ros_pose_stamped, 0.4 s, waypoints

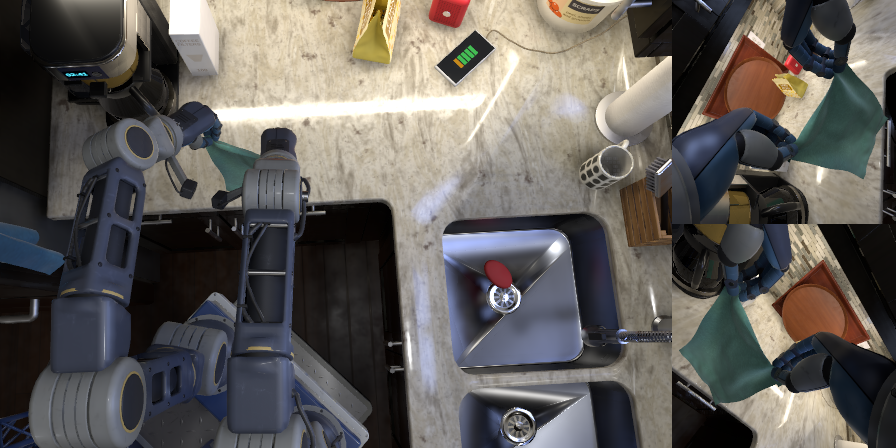R 557 234 1216, 1 1 -100, 73 69 1, 0, tips 13 39 102, 17 49 105, 3 47 104, -10 44 102. L 506 346 1218, 2 0 -100, -99 -13 -2, 0, tips 14 -37 102, 18 -48 105, 3 -46 104, -10 -44 102. Camera 414 -28 2110, 14 13 -98, 67 -75 0
right_pose: {position: {x: 0.5568, y: 0.2341, z: 1.2164}, orientation: {x: 0.395, y: 0.919, z: 0.006, w: 0.002}}
right_gripper: {position: 0.0000}
right_thumb: {thumb_x: 0.0127, thumb_y: 0.0388, thumb_z: 0.1019}
right_index: {index_x: 0.0172, index_y: 0.0494, index_z: 0.1052}
right_middle: {middle_x: 0.0030, middle_y: 0.0470, middle_z: 0.1038}
right_ring: {ring_x: -0.0100, ring_y: 0.0443, ring_z: 0.1025}
left_pose: {position: {x: 0.5064, y: 0.3460, z: 1.2180}, orientation: {x: -0.753, y: 0.658, z: -0.005, w: 0.006}}
left_gripper: {position: 0.0000}
left_thumb: {thumb_x: 0.0137, thumb_y: -0.0371, thumb_z: 0.1020}
left_index: {index_x: 0.0178, index_y: -0.0482, index_z: 0.1050}
left_middle: {middle_x: 0.0034, middle_y: -0.0459, middle_z: 0.1036}
left_ring: {ring_x: -0.0102, ring_y: -0.0435, ring_z: 0.1022}

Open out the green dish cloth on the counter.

right_pose: {position: {x: 0.5730, y: 0.2413, z: 1.1973}, orientation: {x: 0.395, y: 0.919, z: 0.006, w: 0.002}}
right_thumb: {thumb_x: 0.0145, thumb_y: 0.0474, thumb_z: 0.0982}
right_index: {index_x: 0.0168, index_y: 0.0401, index_z: 0.1019}
right_middle: {middle_x: 0.0033, middle_y: 0.0454, middle_z: 0.1030}
right_ring: {ring_x: -0.0100, ring_y: 0.0447, ring_z: 0.1025}
left_pose: {position: {x: 0.5212, y: 0.3531, z: 1.1998}, orientation: {x: -0.753, y: 0.658, z: -0.005, w: 0.006}}
left_thumb: {thumb_x: 0.0140, thumb_y: -0.0464, thumb_z: 0.0979}
left_index: {index_x: 0.0172, index_y: -0.0398, index_z: 0.1017}
left_middle: {middle_x: 0.0035, middle_y: -0.0450, middle_z: 0.1033}
left_ring: {ring_x: -0.0102, ring_y: -0.0441, ring_z: 0.1022}
